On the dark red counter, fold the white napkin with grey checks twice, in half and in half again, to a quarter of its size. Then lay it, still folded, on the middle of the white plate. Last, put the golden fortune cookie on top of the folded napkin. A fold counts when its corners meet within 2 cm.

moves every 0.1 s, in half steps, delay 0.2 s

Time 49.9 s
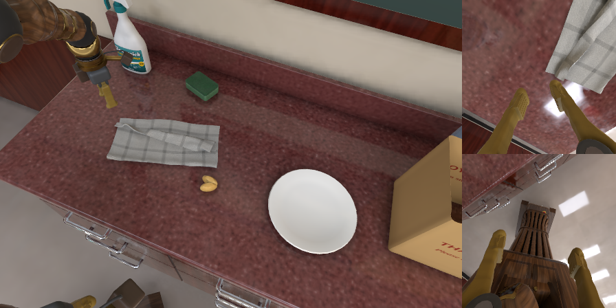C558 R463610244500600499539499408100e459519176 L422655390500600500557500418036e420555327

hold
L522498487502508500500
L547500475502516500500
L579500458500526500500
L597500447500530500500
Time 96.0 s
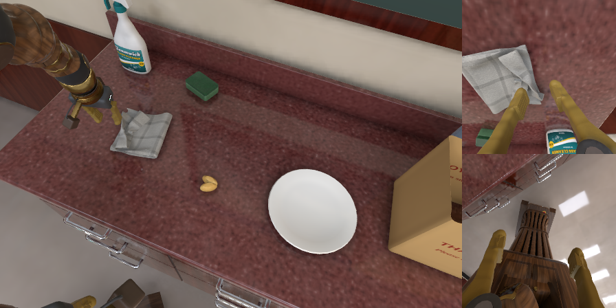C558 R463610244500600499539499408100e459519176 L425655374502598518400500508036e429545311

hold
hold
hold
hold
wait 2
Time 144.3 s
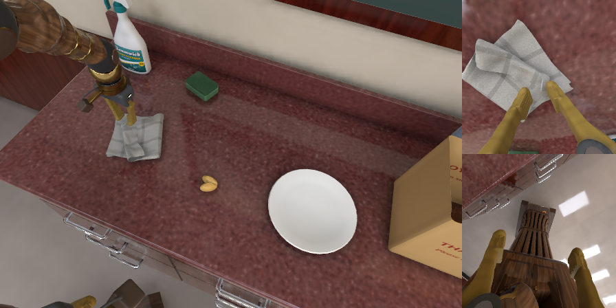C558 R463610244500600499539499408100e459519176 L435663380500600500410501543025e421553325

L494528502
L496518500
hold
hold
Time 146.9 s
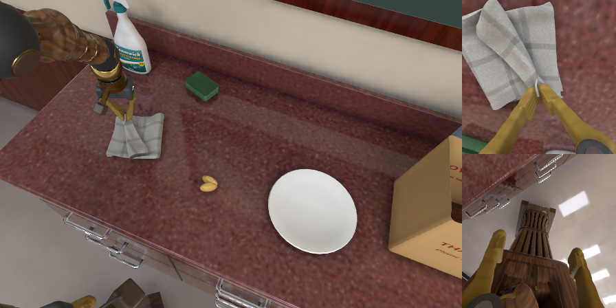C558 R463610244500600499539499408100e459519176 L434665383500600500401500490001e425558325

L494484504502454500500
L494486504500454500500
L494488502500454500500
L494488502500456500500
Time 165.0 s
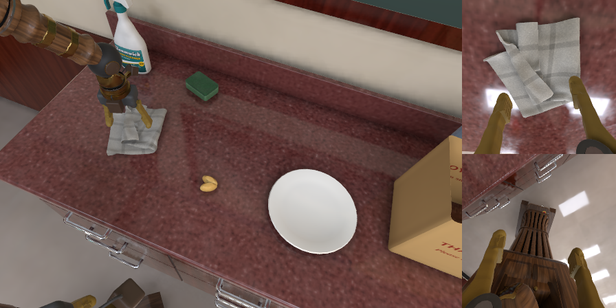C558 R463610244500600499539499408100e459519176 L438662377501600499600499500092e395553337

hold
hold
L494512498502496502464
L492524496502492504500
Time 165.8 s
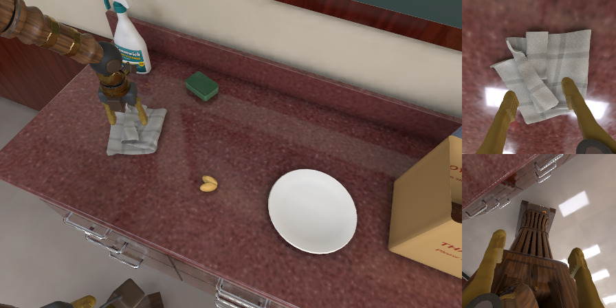C558 R463610244500600499539499408100e459519176 L436666378499600500600501504056e398555338

L488518498
L480512497
L472506497
L470500497
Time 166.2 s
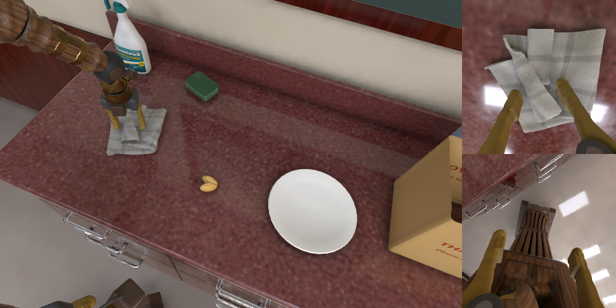C558 R463610244500600499539499408100e459519176 L436670378498600500600502507056e399558338

hold
L486496496
hold
hold
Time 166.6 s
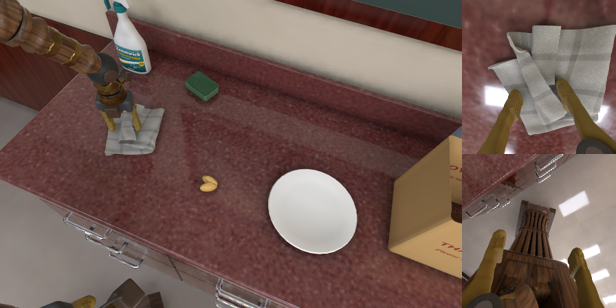C558 R463610244500600499539499408100e459519176 L432671378499600500600501507056e397557339

hold
L496498500500500500460
L496498500500500500460
L496500498500500500460
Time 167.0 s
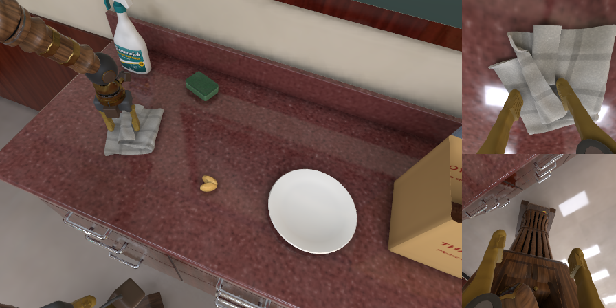C558 R463610244500600499539499408100e459519176 L432671378498600500600501507056e397557339

L496498498502500500464
hold
hold
hold
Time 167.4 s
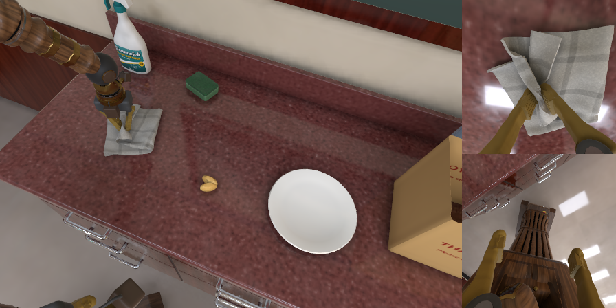C558 R463610244500600499539499408100e459519176 L432671378499600501600501507002e397557339

hold
hold
hold
hold
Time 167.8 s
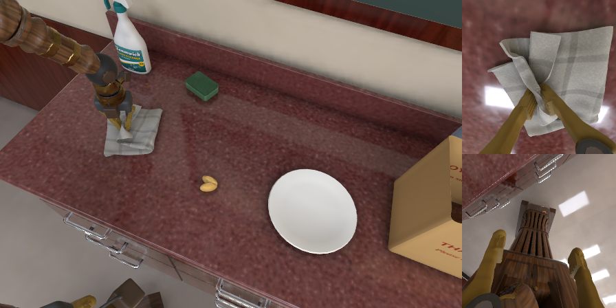C558 R463610244500600499539499408100e459519176 L432671378499600501600501507002e397557339

hold
L510478496504498500500
L524458493508496500500
L538440491512494502500
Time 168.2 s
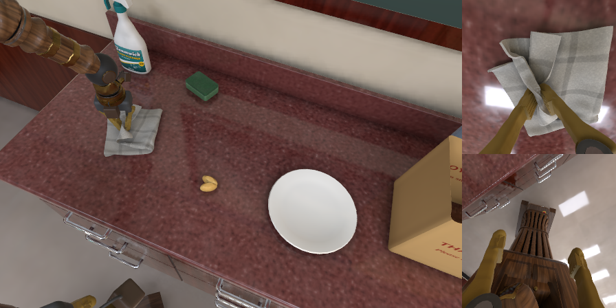C558 R463610244500600499539499408100e459519176 L432671378499600501600501507002e397557339

L542434489514494502500
L546432491514494502500
L546434489514494500500e567476456
L550438487514494500500e569484456
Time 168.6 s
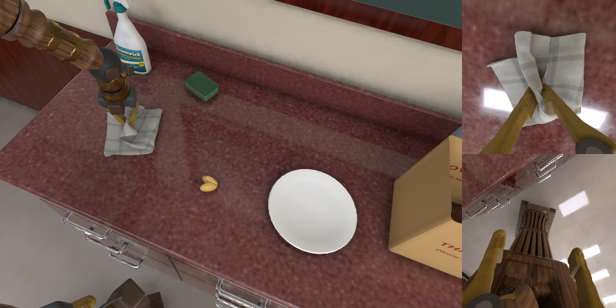C558 R463610244500600499539499408100e459519176 L437663377498600507600501510002e401551334

L554442483514494502500
L559448478512496502500
L559452478510496502500
L553458481508496500500
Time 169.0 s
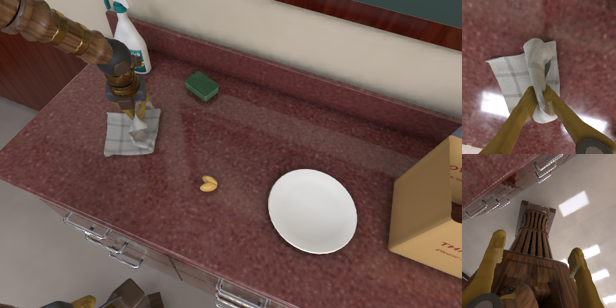C558 R463610244500600499539499408100e459519176 L446653375498599515599500513002e409543326

L544466483508496500500
L526478489
L512488494
hold
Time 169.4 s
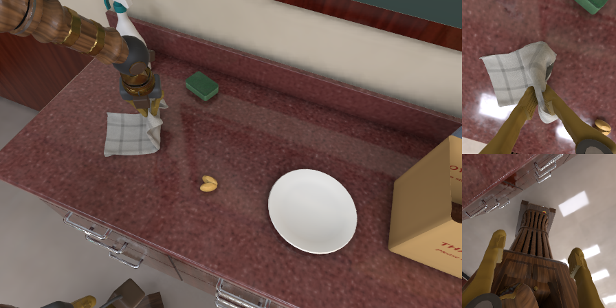C558 R463610244500600499539499408100e458519176 L456646372496598520599500516002e415540318

hold
hold
hold
hold
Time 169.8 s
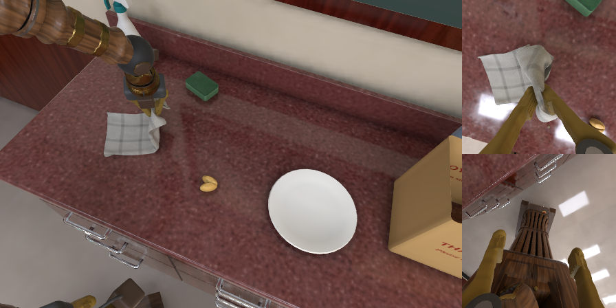C558 R463610244500600499539499408100e459519176 L458644372496598521599500516002e416539317

hold
hold
hold
hold
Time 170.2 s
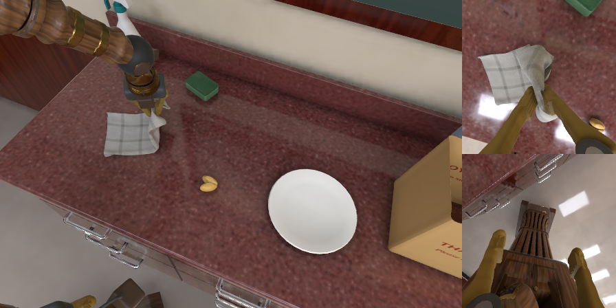C558 R463610244500600499539499408100e459519176 L458644372496598521599500516002e416539317

hold
L492500498
L478512499498494498500
L458524499496488496500
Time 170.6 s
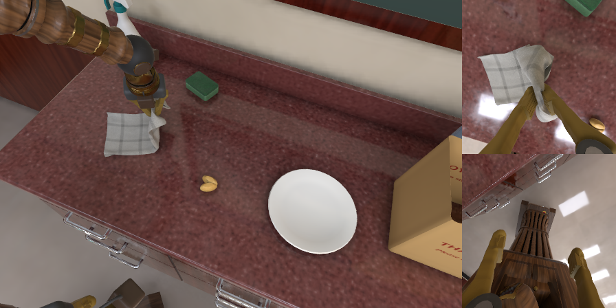C558 R463610244500600499539499408100e459519176 L458644372496598521599500516002e416539317

L442536498492484496500
L434540498490484496500
L434544498490482496500
L436548498490484494500
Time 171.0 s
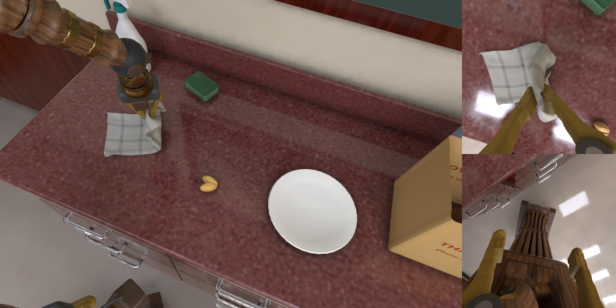C558 R463610244500600499539499408100e459519176 L452649372497598518597499523002e413540321

L438552498488484496500
L440554498486486496500
L448550497486488496500
L456542497490490496500
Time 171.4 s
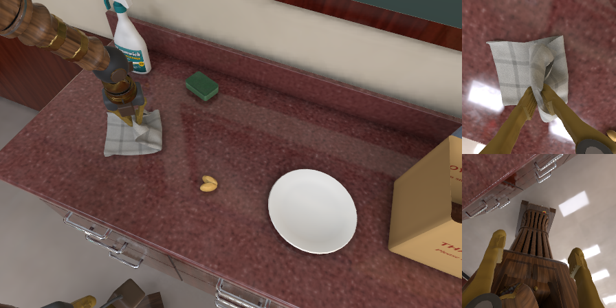C558 R463610244500600499539499408100e459519176 L441658371498599511595498532002e407544327

L472526499494494498500
L484512498
hold
hold
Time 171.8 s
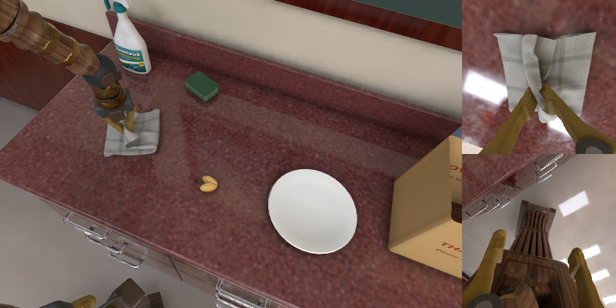C558 R463610244500600499539499408100e459519176 L435664371499600505593499537002e403548332

hold
hold
hold
hold
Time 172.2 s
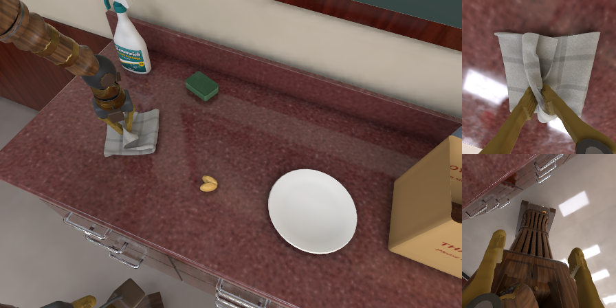C558 R463610244500600499539499408100e459519176 L435665371499600504593499538002e403548332

hold
hold
L490510496498504500500
L482522494494508498500
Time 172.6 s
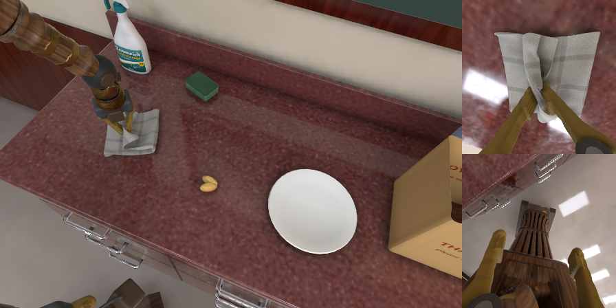C558 R463610244500600499539499408100e459519176 L435665371499600504593499538002e403548332

L476530495492512498500
L478526495494510498500
L484516496
L490506496500504500500
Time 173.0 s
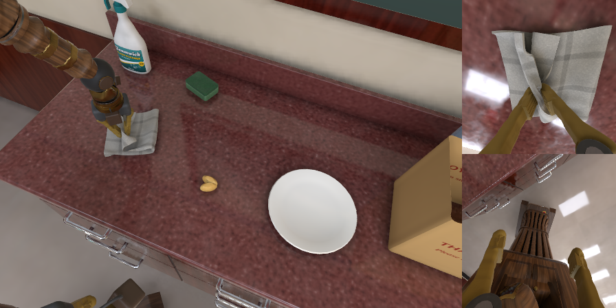C558 R463610244500600499539499408100e459519176 L432669371500600500595500533002e400552335

L494500498500502500500
hold
hold
hold
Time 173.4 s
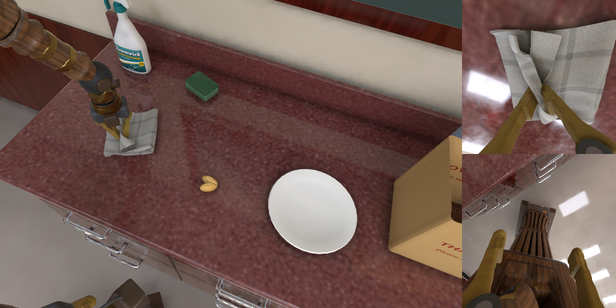C558 R463610244500600499539499408100e459519176 L432671370500600500595500531002e399552336

L498494498500500500524
L496488498
L496472498
L498456500
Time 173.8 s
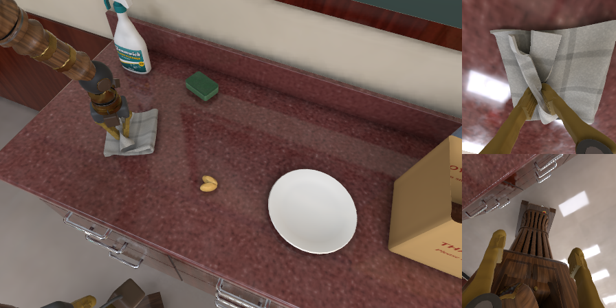C558 R463610244500600499539499408100e459519176 L432670370500600500595500531016e399552336

L512444512500506500500
L527442525500514500500
L537452537500518502500
L539464539500520502500
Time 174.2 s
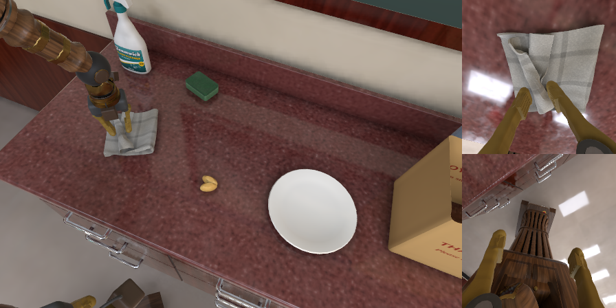C558 R463610244500600499539499408100e459519176 L434662372500600500596500528026e397548334

L527480527
hold
hold
hold
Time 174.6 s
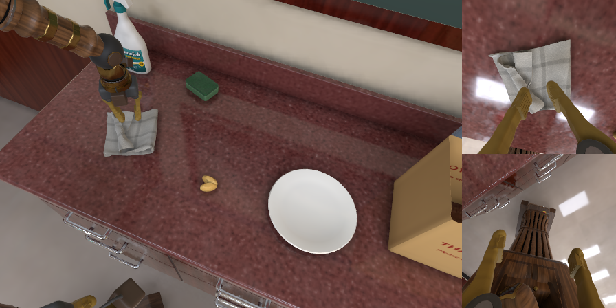C558 R463610244500600499539499408100e459519176 L439658377499600499598501520026e399550335

L507510480502500500484
L519524459502498500500
L528536443
L528540441502496500500
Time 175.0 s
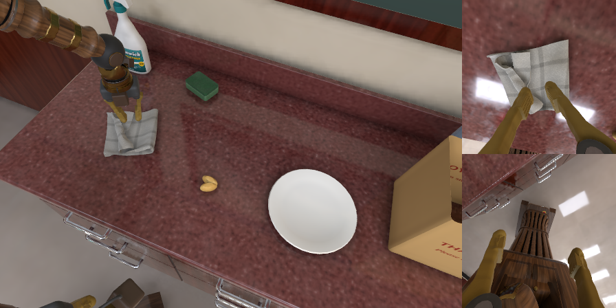C558 R463610244500600499539499408100e459519176 L440659376500600500598500520014e399550335

L521540453
L511540470
L504538484
L500536492
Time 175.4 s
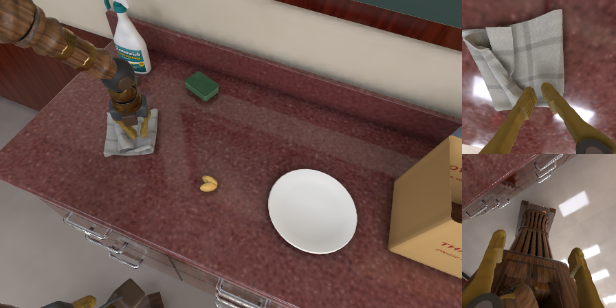C558 R463610244500600499539499408100e459519176 L446667367499600501598501522010e408552332

L496524498
hold
hold
hold
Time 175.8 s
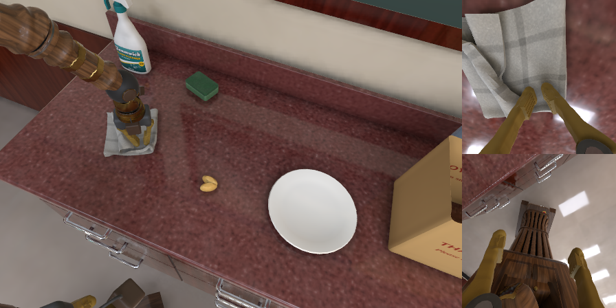C558 R463610244500600499539499408100e459519176 L446672366499600500598501522010e409555333

hold
L466500491500500500540e510512502
L438502486500500500540e496502502
L427504482500500500540
L440508486500500500540
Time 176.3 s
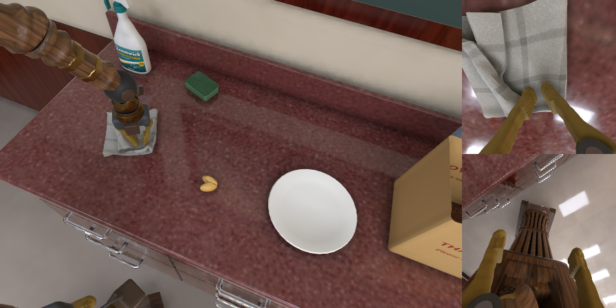C558 R463610244500600499539499408100e459519176 L443672365500600501598500522018e408553333

L462510491498500502540
L478510497498500502540
L488508498500500500526
hold
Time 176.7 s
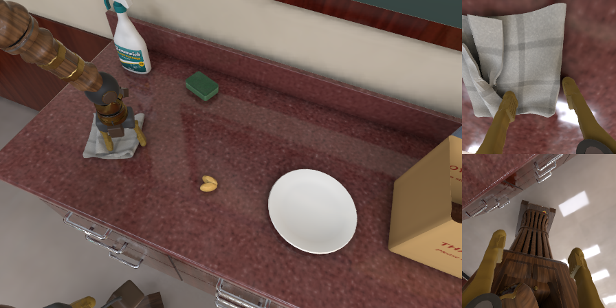C558 R463610244500600499539499408100e459519176 L436672363499600500598501522085e404551333

hold
L494502500
hold
L494500500
L494484500
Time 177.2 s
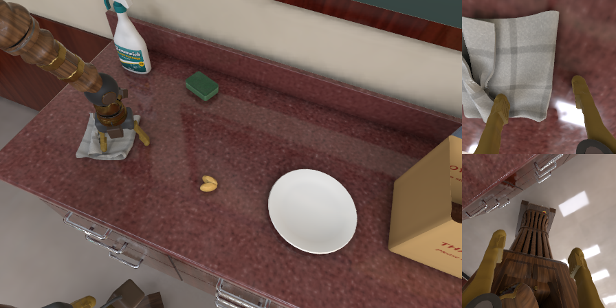C558 R463610244500600499539499408100e459519176 L435672363499600500598501522100e405552333

L494464500
L488448498500504500500
L482446493500508502500
L466460489500516504500
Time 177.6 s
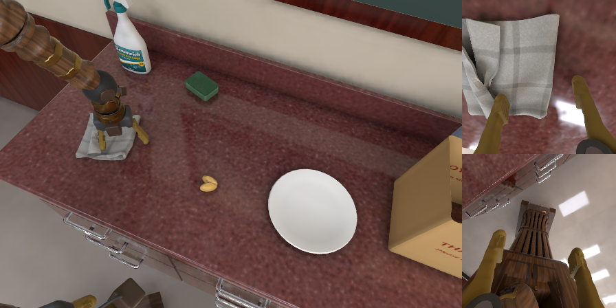C558 R463610244500600499539499408100e459519176 L435668364500600500598500521100e402548332

L456478487498522506500
L452490485498524506500
L458494487498520506500
L472496491500514504500
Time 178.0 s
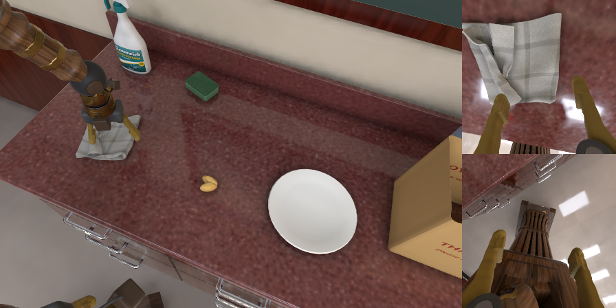C558 R463610244500600499539499408100e459519176 L429663362497600500599503511100e398544331

hold
hold
hold
L494502498500500500460
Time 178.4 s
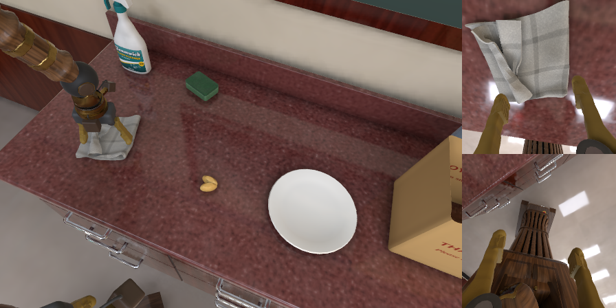C558 R463610244500600499539499408100e459519176 L426663360495600500600505504100e396543330

L494508498500500500460
L494514498500500500460
L494516498500500500460
L496522498500500500460
L496528498500500500467
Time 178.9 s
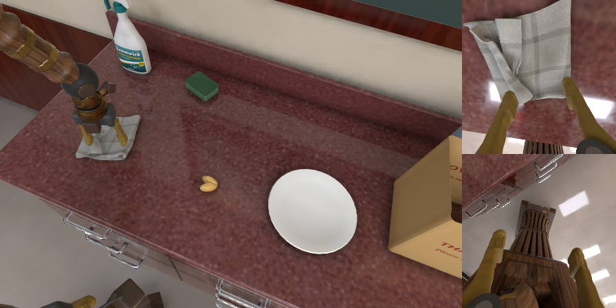C558 R463610244500600499539499408100e458519176 L425665360495600500600505504053e397544331

L496534500
L496532500
hold
L496508498
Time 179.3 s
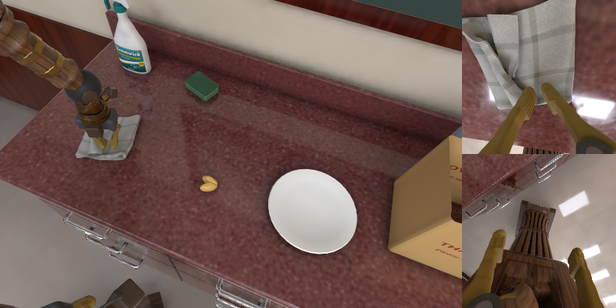C558 R463610244500600499539499408100e458519176 L425669360495600499600505505010e399547333

hold
hold
hold
L464500497500500500540
